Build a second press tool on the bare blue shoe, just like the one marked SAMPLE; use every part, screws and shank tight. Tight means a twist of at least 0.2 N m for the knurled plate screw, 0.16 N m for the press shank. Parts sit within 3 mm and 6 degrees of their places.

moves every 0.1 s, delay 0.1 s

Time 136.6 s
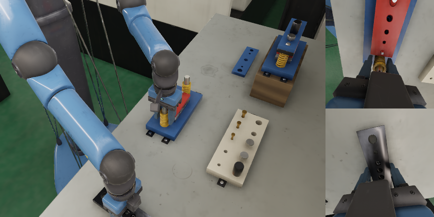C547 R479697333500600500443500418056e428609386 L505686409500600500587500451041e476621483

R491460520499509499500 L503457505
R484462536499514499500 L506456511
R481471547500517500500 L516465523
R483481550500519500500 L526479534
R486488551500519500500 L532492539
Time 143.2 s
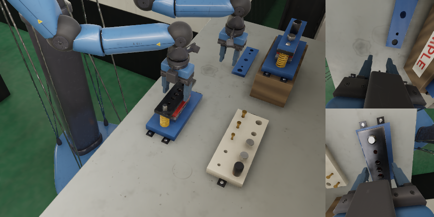C547 R515673427500600500413500549068e435613422 L567680478500600500587500451041e489620494

R463478491 L505499451
R452492489 L505499448
R447504489 L504499448
R445511489 L504499449
R446512489 L505500449
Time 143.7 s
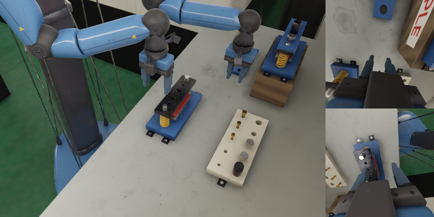C547 R496664422501600500413500549068e417619421 L570680452500600501587500451034e497617485

R447512489 L506500449
R450513489 L505499451
R457514490 L504499458
R466515492 L503499466
R480514496 L503499477
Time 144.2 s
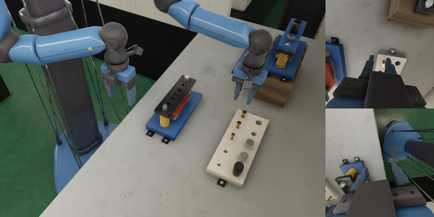C547 R468671416500600500413500549068e389622421 L572680425500600501587500451034e508609471

R492512499 L502500487
R498507500 L501500494
hold
hold
hold
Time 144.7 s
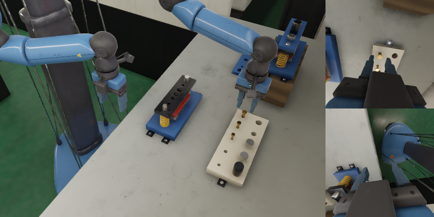C547 R463676415500600500413500549068e383621421 L573680418500600500587500451034e511606466

hold
L500508500
L501515500
L501514500
L501509499
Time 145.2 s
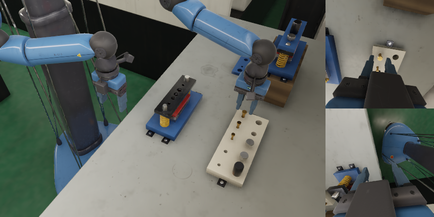C547 R463676415500600500413500549068e383621421 L573683418500600500587500451034e512605465

hold
L499500500
hold
L500500501500500500473
hold
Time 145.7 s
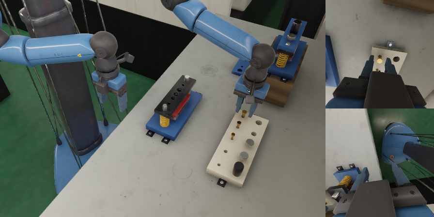C547 R463676415500600500413500549068e383621421 L573686418500600500587500451034e512605465

L500500500
hold
hold
hold
hold
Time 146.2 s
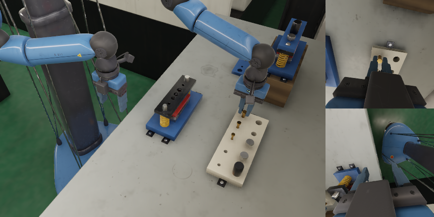C547 R463676415500600500413500549068e383621421 L573686418500600500587500451015e512605465

hold
L500483500
L499467500
L491458502
L480457505
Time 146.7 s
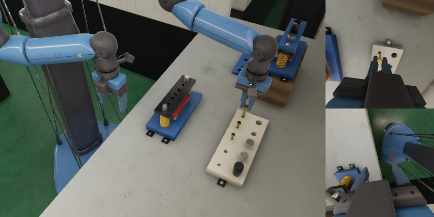C547 R463676415500600500413500549068e383621421 L573679418500600500587500451014e511606466

L467465508
L457476511
L451485512
L449490513
L449492513
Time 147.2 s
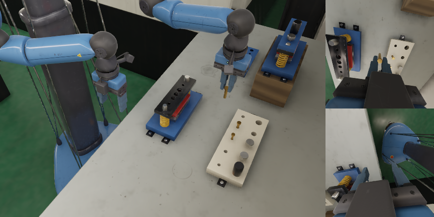C547 R463676415500600500413500549068e383621421 L552662423501600500587499451014e495616475

L449492513
L449492512
L451493512
L457495511
L466498508
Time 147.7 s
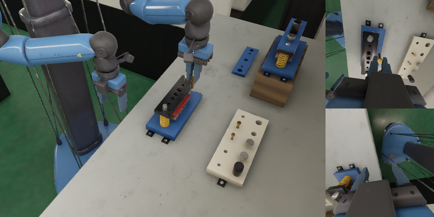C547 R463676415500600500413500549068e383621421 L525658430501600500587499451014e478621488

L479504505
L490508502
L497505501
hold
L500500500
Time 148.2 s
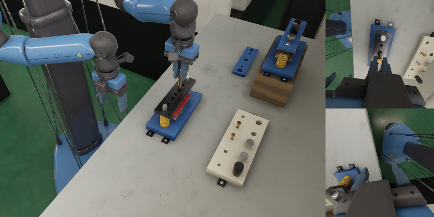C547 R463676415500600500413500549068e383621421 L517659432500600500587500451014e472622494

hold
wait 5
L500500500
hold
hold
L500505499
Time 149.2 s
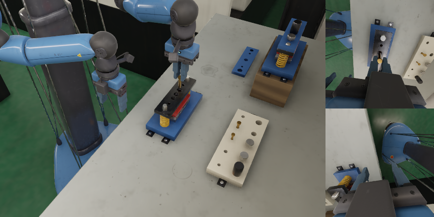C547 R463676415500600500413500549068e383621421 L518660432500600500587500451014e472622494

L500509499
L500510500
L499509500
L499508500
L500506500
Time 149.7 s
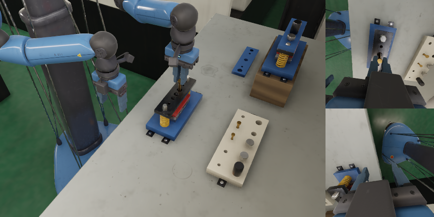C547 R463676415500600500413500549068e383621421 L517664431500600500587500451014e472622495

hold
hold
hold
L500508500
L500516500
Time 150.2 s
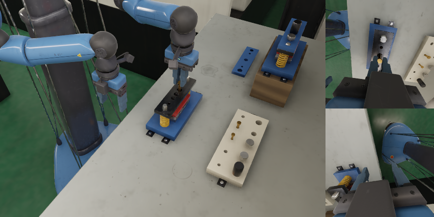C547 R463676415500600500413500549068e383621421 L518666431500600500587500451014e472622495

L500517500
L500513500
L499507500
hold
L500500500
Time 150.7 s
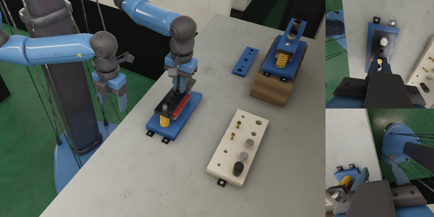C547 R463676415500600500413500549068e383621421 L517673431500600500587500451014e471622496

hold
L500500500500500500515
L500500500500500500510
hold
hold
L500497500
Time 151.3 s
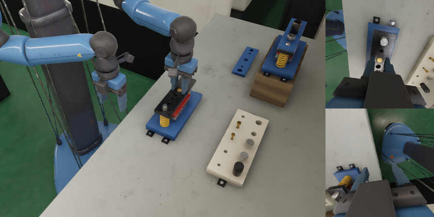C547 R463676415500600500413500549068e383621421 L517673431500600500587500451029e471622496

L503484498
L508472495500500500507
L523479488
L538494481
L545507477
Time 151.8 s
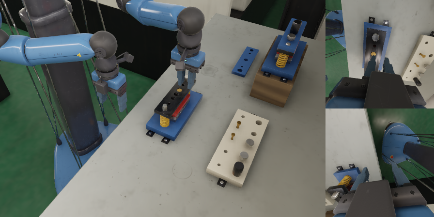C547 R463676415500600500413500549068e383621421 L525665428500600500587500451024e475622491

L545515476
L545518476
L544518477
L543517478
L542517478
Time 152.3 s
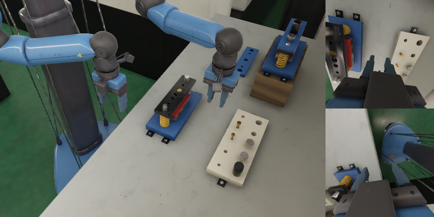C547 R463676415500600500413500549068e383621421 L549673415499600501587501451031e492616474

L538515480
L531512484
L521509489
L512505493
L505502497
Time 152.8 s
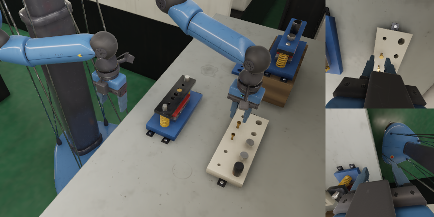C547 R463676415500600500413500549068e383621421 L565680406499600501587501451031e509605460

hold
hold
hold
hold
L499508500
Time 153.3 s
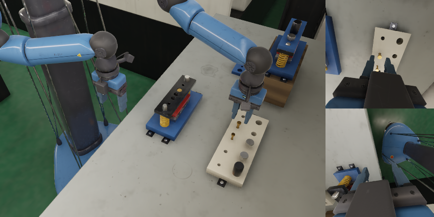C547 R463676415500600500413500549068e383621421 L567680406500600500587500451031e510603459

L499515500
L500513500
L500508500
L500504500
hold
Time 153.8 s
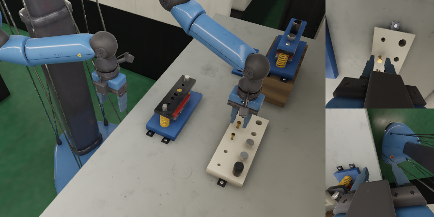C547 R463676415500600500413500549068e383621421 L566686406500600500587500451031e512602458

hold
L499500500500500500475
hold
hold
hold
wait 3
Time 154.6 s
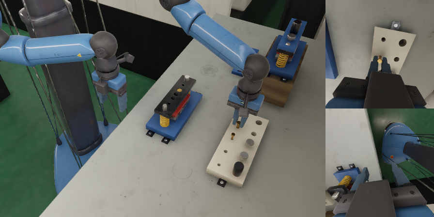C547 R463676415500600500413500549068e383621421 L566686406500600500587500451013e512602458

hold
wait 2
L500484500
L499468501
L491460504
L480460508
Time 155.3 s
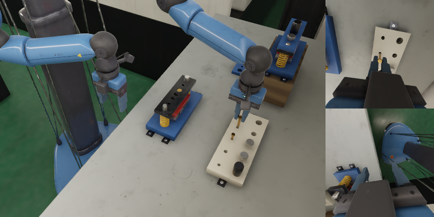C547 R463676415500600500413500549068e383621421 L566679406500600500587500451012e509604460

L468468513
L459478516
L454485518
L452489519
L453491519
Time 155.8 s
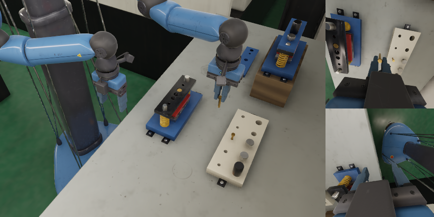C547 R463676415500600500413500549068e383621421 L546663413501600500587499451012e494615471

L453491519
L453491518
L454491518
L460493516
L469497512
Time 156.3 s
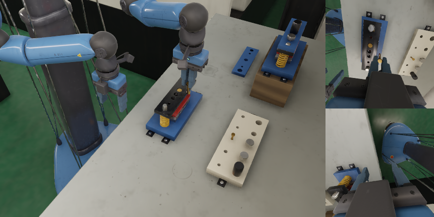C547 R463676415500600500413500549068e383621421 L521658423501600500587499451012e479621485

L481503508
L491507504
hold
L500502500
hold
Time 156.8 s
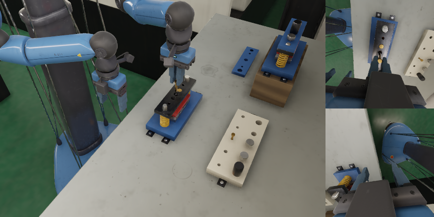C547 R463676415500600500413500549068e383621421 L514660426500600500587500451012e474622491

hold
hold
hold
hold
L500505500
L499509500
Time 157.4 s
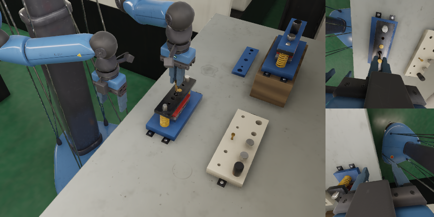C547 R463676415500600500413500549068e383621421 L514660426500600500587500451012e474622491

L499510500
L500509501
L500508500
L500506500
L500503500
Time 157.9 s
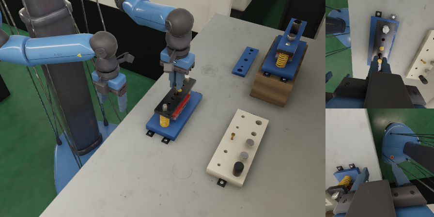C547 R463676415500600500413500549068e383621421 L514665426500600500587500451012e473622493

hold
hold
L500508500
L500516500
L500517500
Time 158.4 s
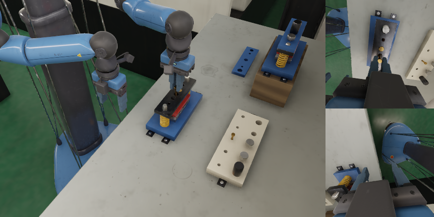C547 R463676415500600500413500549068e383621421 L514667426500600500587500451012e473622493

L500513500
L500507500
hold
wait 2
L500500500500500500514
L500500500500500500510
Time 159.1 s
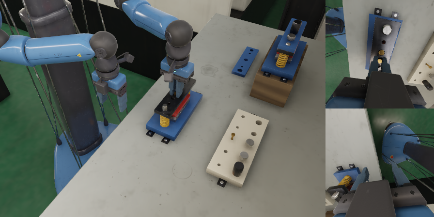C547 R463676415500600500413500549068e383621421 L514673426500600500587500451012e472622494

hold
hold
hold
hold
L501491499
L504476497
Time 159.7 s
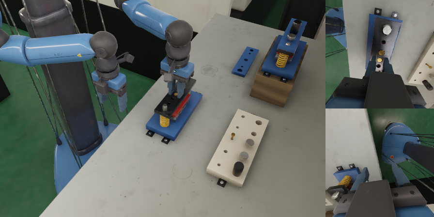C547 R463676415500600500413500549068e383621421 L514673426500600500587500451022e472622493

L514474490500500500507
L529486479
L539501472
L542511470
L542516470
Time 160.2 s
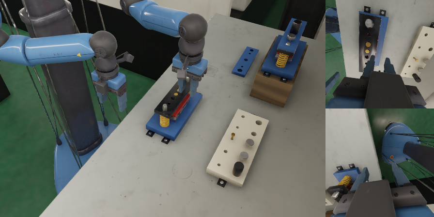C547 R463676415500600500413500549068e383621421 L525665418500600500587500451029e480620482

L541518470
L541518471
L540518472
L537516473
L532514476
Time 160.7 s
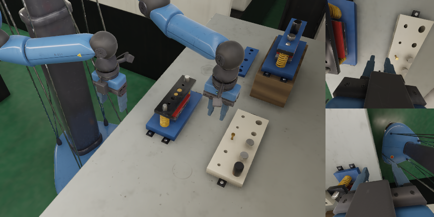C547 R463676415500600500413500549068e383621421 L548675402499600501587501451029e498611463

L524511482
L515507489
L508503495
hold
L500500500
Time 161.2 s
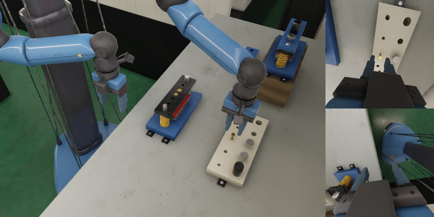C547 R463676415500600500413500549068e383621421 L560680393500600501587501451029e510599451

hold
hold
hold
L499508500
L499515500
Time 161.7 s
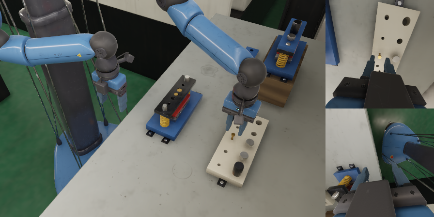C547 R463676415500600500413500549068e383621421 L560680393500600500587500451029e510599451

L499513500
L500508499
hold
hold
hold
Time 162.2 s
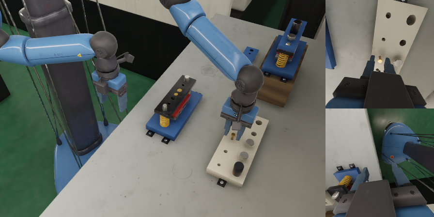C547 R463676415500600500413500549068e383621421 L560686393500600500587500451029e512596449

L500500501500500500470
hold
hold
hold
hold
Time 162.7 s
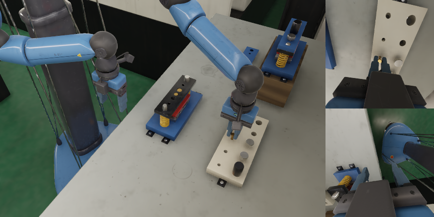C547 R463676415500600500413500549068e383621421 L560686393500600500587500451011e512596449

hold
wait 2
L500484499
L499468500
L491461505
L481460511
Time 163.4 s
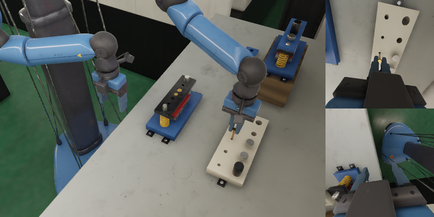C547 R463676415500600500413500549068e383621421 L559677393500600500587500451010e509599452

L470468518
L462478523
L458486526
L456489526
L456491526
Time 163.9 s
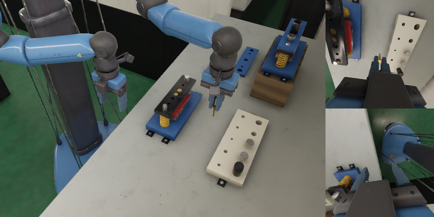C547 R463676415500600500413500549068e383621421 L541663404501600500587499451010e494613466

L456491526
L457491526
L459492525
L464494521
L471497517
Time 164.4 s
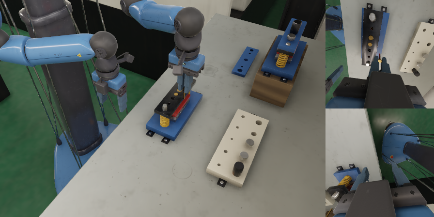C547 R463676415500600500413500549068e383621421 L518658418501600500587499451010e479620482

L482503511
L492507505
L498505501
hold
hold
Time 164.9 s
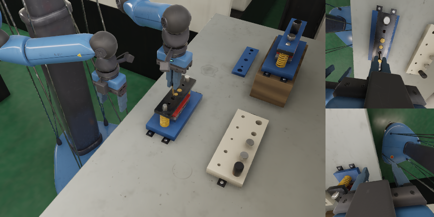C547 R463676415500600500413500549068e383621421 L512660421500600500587500451010e475622489

hold
hold
hold
hold
L500505500
L500510500
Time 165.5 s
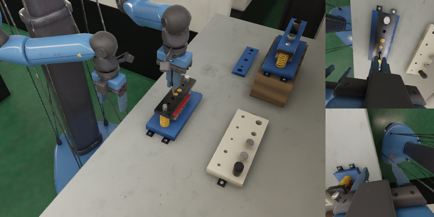C547 R463676415500600500413500549068e383621421 L512660421500600500587500451010e475622489

L500511500
L500509500
L500507500
L500506500
hold
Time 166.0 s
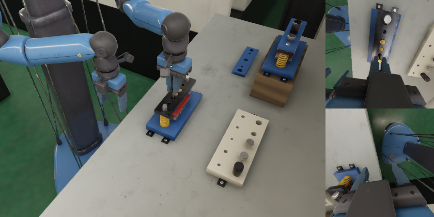C547 R463676415500600500413500549068e383621421 L512665421500600500587500451010e474622490

L500501500
hold
hold
L500508500
L500516500
L500517500
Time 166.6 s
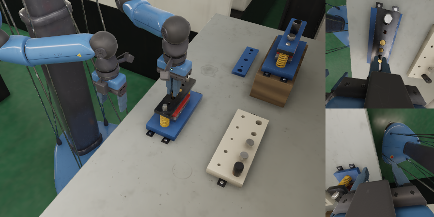C547 R463676415500600500413500549068e383621421 L512668421500600501587500451010e474622490

L500513500
L500507500
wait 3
L499500500500500500514
L499500500500500500510
hold
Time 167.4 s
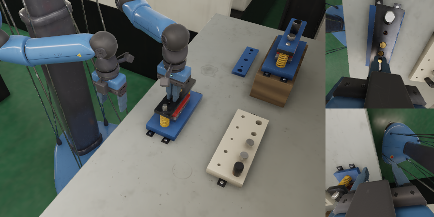C547 R463676415500600500413500549068e383621421 L512673421500600500587500451010e473622491

hold
hold
hold
L501490501
L503474502
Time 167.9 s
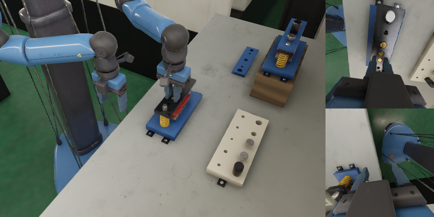C547 R463676415500600500413500549068e383621421 L512673421500600500587500451020e473622491

L510467510500500500540
L522470522500500500540
L531482532500500500540
L536497537500500500540
L538508539500500500540
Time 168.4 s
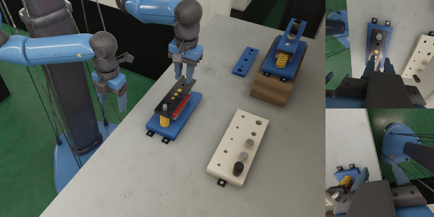C547 R463676415500600500413500549068e383621421 L522659432500600499587500451035e474622492

L538514539501499500535
L537516538
R500500500 L537516538
L538516538
L538517538
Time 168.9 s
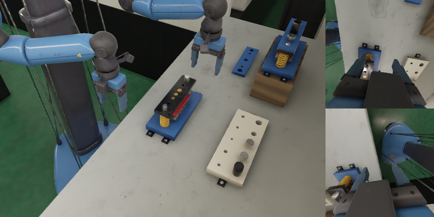C547 R463676415500600500413500549068e383621421 L543667453499600500588500452078e475622494

L538517539
L538516539
L538516538
L537516538
L538516538
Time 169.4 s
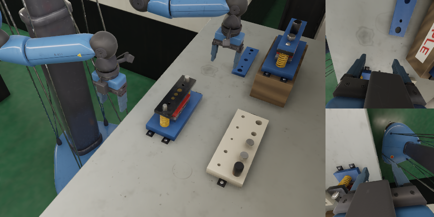C547 R463676415500600500413500549068e383621421 L563676473499600500588500452078e485621493

L538516538
L538516539
L537516538
L535515535
L530513530500499499500
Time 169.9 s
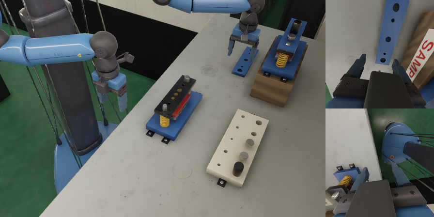C547 R463676415500600500413500549068e383621421 L583684494499600500588501452078e503616496

L521510522
L512509513
L505507506
hold
L500500500
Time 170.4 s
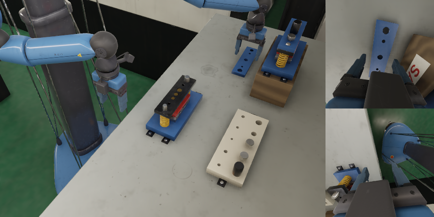C547 R463676415500600500413500549068e383621421 L592689502500600499588500452078e514611499

hold
hold
hold
L500510499
L500519499
L500518499
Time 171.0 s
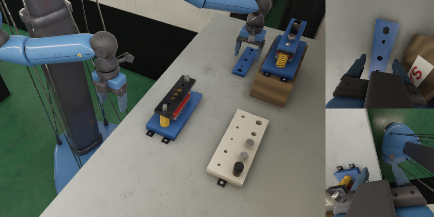C547 R463676415500600500413500549068e383621421 L592693502500600500588500453078e515610499

L501511500
L500505500
hold
hold
L500500500500501500468
